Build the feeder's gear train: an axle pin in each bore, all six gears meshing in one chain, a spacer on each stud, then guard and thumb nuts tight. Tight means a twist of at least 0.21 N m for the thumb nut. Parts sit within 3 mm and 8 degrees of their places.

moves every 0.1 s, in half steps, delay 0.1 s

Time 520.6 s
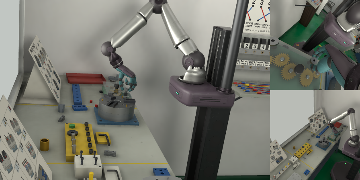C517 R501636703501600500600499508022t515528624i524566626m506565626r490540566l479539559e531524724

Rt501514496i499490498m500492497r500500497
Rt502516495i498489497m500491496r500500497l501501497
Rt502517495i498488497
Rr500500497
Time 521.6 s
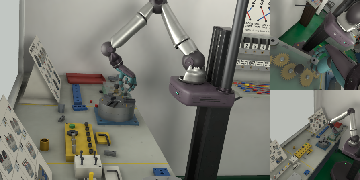C517 R501636703501600500600499508020t515529624i524566626m506564625r490541558l479540552e531524724

R502500501500524500500r500501498l500501499
R500500503500540500500
R499500502500556500500
R500500503502572501500
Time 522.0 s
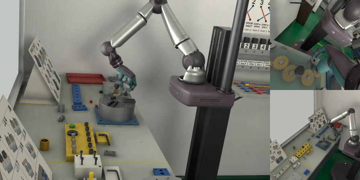C517 R501636704501600500600499494020t514529624i524565626m506564625r490542556l479541551e531524726

R500500503502584501500
R500500503502592501500
R502500501500596500500
R502500501500596500500t504517495r499501500
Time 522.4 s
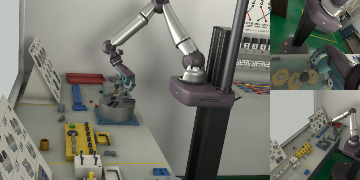C517 R501636704501600501590500456020t514529624i524565626m506564625r490542556l479541551e534523728

R502500501499598502500e547478513
R502500501499598502500
R502498501500598500500
R503498503500596500500
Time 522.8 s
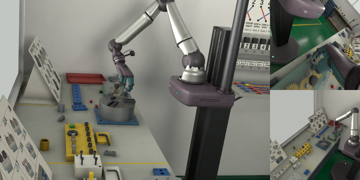C517 R501636704501600500555500416020t515529624i524565626m506563625r490543556l479541551e541520731

R503498503500596500500t503516495i498490497m499494498
R504500501502596501500t502514496i499491497m499495498
R504498501502596501500t503516495m500494498
R503498500502596501500t502513497i499492498m500496499
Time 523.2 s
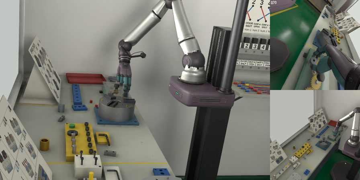C517 R501636704501600500497500400020t515529624i524565626m506563625r490543556l479541551e552514730

R503498500500596500500t503514496m500495498
R503498500499596502500t503516495i498491497m500494498
R503500500500596503500t503519494i498490497m500493497
R501498498502596501500
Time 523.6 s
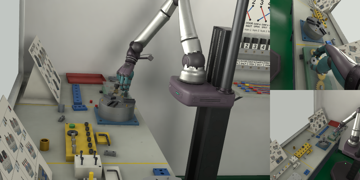C517 R501636704501600500452500413021t515528624i524565626m506563625r490543556l479541551e559511728

R501498498502590501500m500494498
R504500498500576500500t503520494m500495498
R505504497501560498500
R505502497500548497500
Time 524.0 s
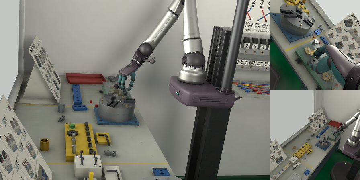C517 R501636704500600500415500447020t515528624i524564625m506562625r490543556l479541551e568509730

R505500497501542498500e577618665
R504498498500552500500e555630650
R501498498502570501500e517620618
R498496499502586504500t506517495i498489497m500491498e472592578
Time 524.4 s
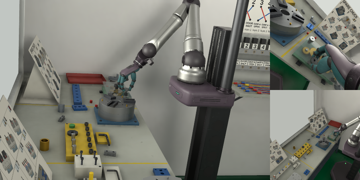C517 R502637704502600500404502472020t513530624i524565625m506565625r490543556l479541551e579524752

R500498497502594504500e430560541
R498498496502596504500e397532508
R498498496502596504500e376512483
R499498494502596501500e366502467
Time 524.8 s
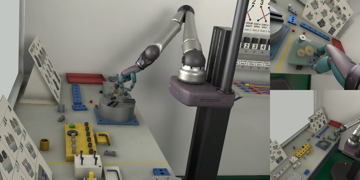C517 R502636704502600500402502521020t516530624i524566626m506564625r490543556l479541551e572535761

R498498496502596501500e366500454
R497498495502596501500e371504448
R497498495503596500500e381508446
R497498495503596500500e396514447
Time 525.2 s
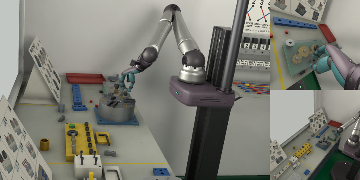C517 R502636704501600499427501568020t517529624i524566626m506563625r490543556l479541551e552536756

R497498495503596500500e410516452
R497498495502596501500e424520458
R495498496502596501500t501518494m500494497e436520465
R495498496502596501500e446522474
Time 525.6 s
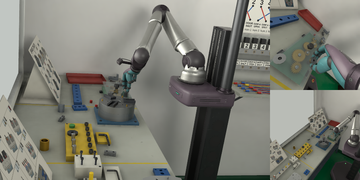C517 R502636704501600500479500598020t516529624i524565626m506563625r490543556l479541551e535539747

R495498496500596500500e457522480
R497498497500596500500e466522488
R497498497500596500500e475520492
R496498499500596500500e483520499
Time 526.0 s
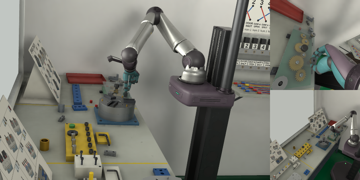C517 R502636703501600500525500597020t515529624i524565626m506563625r490543556l479541551e530541745

R496498499502596501500e492518504
R497498500502596501500e498516509
R497498500500596500500t505519494m499493497e504514514
R497498500500590500500e509510518
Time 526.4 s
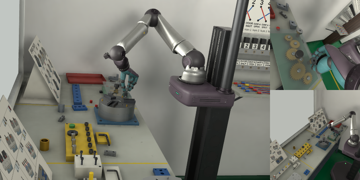C517 R502636703501600501576499565020t514529624i524565626m506563625r490543556l479541551e528545746

R497498500500580500500e513508519
R499498502500566500500e514506517
R499498502499550502500e513504516
R499498502500534503500
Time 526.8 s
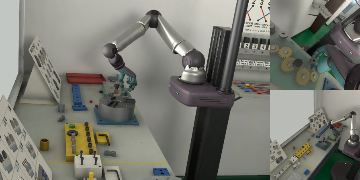C517 R501636703502600500595498531020t515529624i523565626m505563625r490543556l479541551e529546748

Rt503517495i499490497m500495498
Rt501508498i500496499m500498499
Rt500499500i500501500m500501500
Rt500497500i500503500m500503500
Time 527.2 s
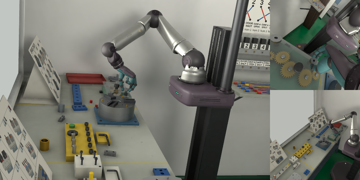C517 R501636703501600500599499517021t515528624i524565626m505563625r490543556l479541551e531546749

Rt501496500i499505500m500505500
Rt501491500i500510500m500511500r500499502l500499502
Ri500508500r500498506l500498505
Rt500495500m501506500r500499504l500499504
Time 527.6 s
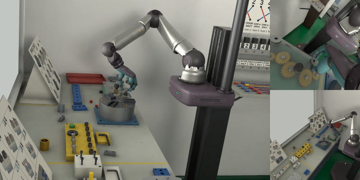C517 R501636704501600500599499517031t515523624i523570626m505569625r490543557l478541551e531545749

Ri500501500m501502500r501497504
Rr501498504l500500502
hold
Rr500500502
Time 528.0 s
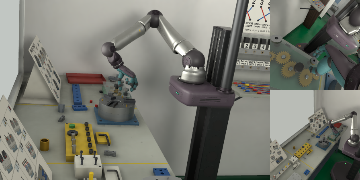C517 R501636704501600500599499517042t515518624i524575626m506575625r490540562l478540555e531546749

Rr499501502l501499503
hold
Rl500500502
Rl500500501
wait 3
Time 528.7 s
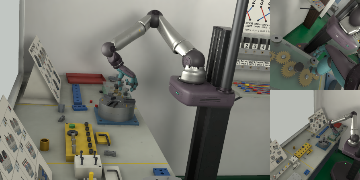C517 R501636704500600500599499517042t515518624i524575626m506575625r490540566l479539560e531546749

hold
hold
R503498500
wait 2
R503500500e499494494
Re500470474
Re498444452
Re498428436
R503498500500500500500e499426426
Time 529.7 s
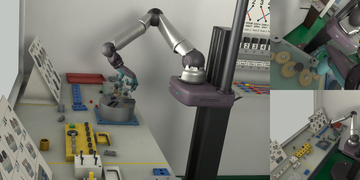C517 R501636704501600500599499517042t515518624i524575626m506575625r490540566l479539560e531539743

Re498432423
Re500438422
Re500446425
R500498500500490500500
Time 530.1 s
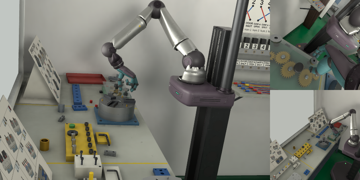C517 R501636703501600500599499517042t515518624i524575626m506575625r490540566l479539560e530530734

R502498501500478500500
R502498501500460500500
R503498500500444500500
R503498500500426500500
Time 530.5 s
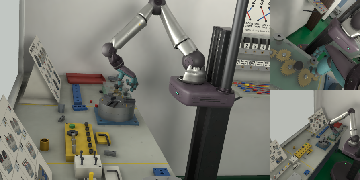C517 R501636704501600500595499530042t515518624i524575626m506575625r490540566l479539560e530526726

R503500500500410500500e503490484
R503500500500394500500e510478475
R503498500500384500500e521468471
R503498500500376500500
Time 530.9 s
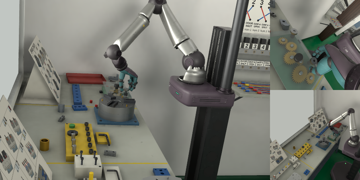C517 R501636704501600500568499573042t515518624i524575626m506575625r490540566l479539560e531523722

R503498500500374500500
R503498500500374500500
R503498500500374500500
R503498500500372500500e574458501
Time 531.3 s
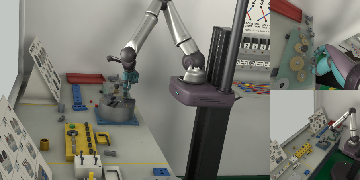C517 R501636704501600500514500599042t515518624i524575626m506575625r490540566l479539560e536518720

R504498501500372500500e585458508
R504498501500372500500e593460510
R506498499500374500500e598464511
R506498499499374502500e598472516
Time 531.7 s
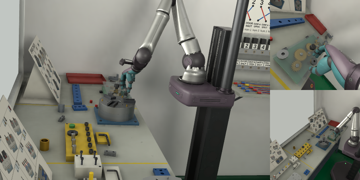C517 R501636704501600500438500578042t515518624i524575626m506575625r490540566l479539560e553510721

R506500499497374500500e595484529
R507500501498372499500e590500554
R506502502498372499500
R505500504498372499500
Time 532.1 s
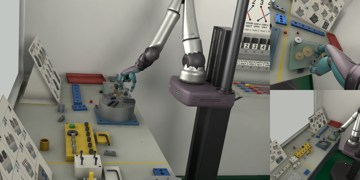C517 R501636703501600500404500528041t515518624i524575626m506574625r490540566l478539560e564508724

R502500507499374502500
R501498508499374502500e538556596
R499498507499374502500e513560588
R498498506497374500500e486560577
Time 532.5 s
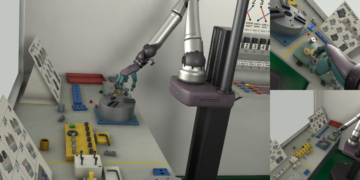C517 R502636703501600501414501450042t515518624i524575626m506575625r490540566l479539560e574516742

R499498504497374500500e462562568
R499500504497374500500e444562558
R499500504498374499500e428562547
R499500502498372499500e415562534
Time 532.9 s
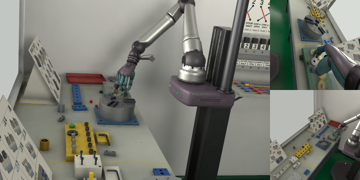C517 R502636704500600501460501409042t515518624i524575626m506575625r490540566l479539560e569523750

R499500502500372497500
R497498500500374497500
R497498500500374497500
R497498497498374499500
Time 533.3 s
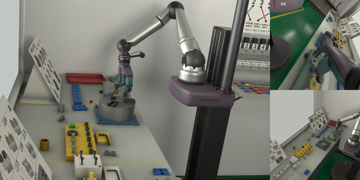C517 R502636704500600500538500408042t515518624i524575626m506575625r490540566l479539560e552534754

R498500496498374499500
R498500496500380497500e415536474
R498498496501386498500e427534476
R500498497501400498500
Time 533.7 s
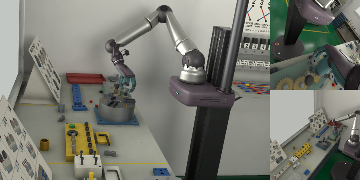C517 R502636704500600499585500447042t515518624i524575626m506575625r490540566l479539560e541539752

R500498497500416500500
R501498496500434500500
R501498496500450500500
R503500497500468500500
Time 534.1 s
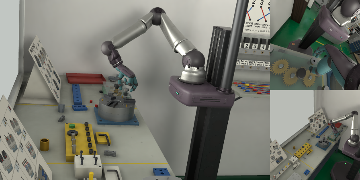C517 R501636704501600500600499495042t515518624i524575626m506575625r490540566l479539560e533542748

hold
hold
R501500498
hold
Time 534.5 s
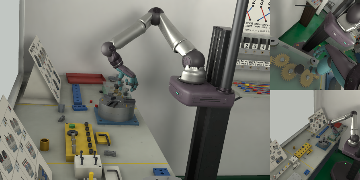C517 R501636704501600500600499509042t515518624i524575626m506575625r490540566l479539560e532542747

Rt500502500i500498500
Rt500508499i500495499m500497499r500500499l500500499
Rt500502500i500498500m500499500r501500500l501500500
Rt500509499i500495499m500495499r500500499l500500499
Rt500501500i500499500m500500501r500500501l500500501
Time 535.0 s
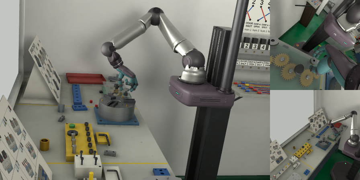C517 R501636704501600500600499509034t515523624i524572625m506573624r490540565l479539559e532542747

Rt500507499i500496500m500497500r500500499l500500499
Rt500501501i500497501m500497501r500500501l500500501
Rt500502501i500496500m500496500
Rt500496501i500495500m500496500
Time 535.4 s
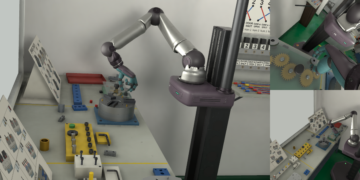C517 R501636704501600500600499509028t515527624i524569625m506570625r490540565l479539559e532542747

Ri500494500m500495500
Ri500499500m500495500
Rm500495500
Rt500502500i500498499m500499500
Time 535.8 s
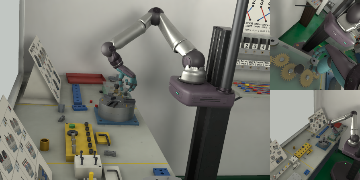C517 R501636704501600500600499509027t515523625i524565626m506565625r490540566l479539560e532542747

Rt500509498i499493498m500497498r500500499l500500499
Rt501517496i499489498m499494497r500500497l501500497
Rt502521494i498487497m499491496
Rt502518495r500500497
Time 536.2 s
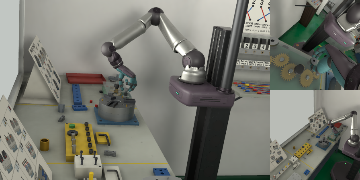C517 R501636704501600500600499509022t515527624i524564626m506564625r490540565l479539558e532542747

Rt502518495i498487496m500491497r500500497l500500497
Rt502517495
R502498501500508500500t503518495r500500497
R502498501500520500500r500500497l500501498
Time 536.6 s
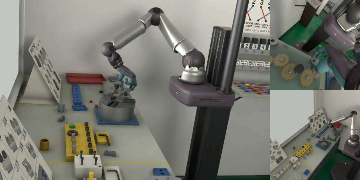C517 R501636704501600500600499508021t515528624i524564626m506563625r490540561l479539555e532542747

R502498501502536501500l501501498
R500500500502550501500r500501497l500501498
R500500500502568501500
R502500501500582500500e541498532
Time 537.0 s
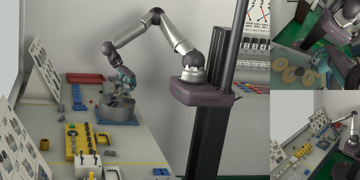C517 R501636703501600500599499488021t515528624i525564626m506563625r490541558l479540553e534541749

R502500501500592500500r500501499l500501499e552494535
R502500501500594500500e560490534
R502500501500596500500
R502500501500596500500r500501499l500501499
